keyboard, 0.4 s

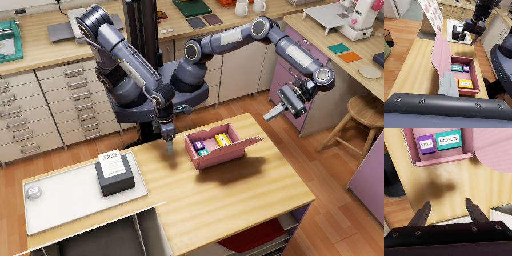R -71 937 802, 5 99 -10, 29 -11 -95, 76. L 285 800 812, -78 57 -26, -37 -8 93, 0. Base. Camera 1051, 2 73 69, 100 -2 0

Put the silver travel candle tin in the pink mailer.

R> a105 f1 s38 q4 j1
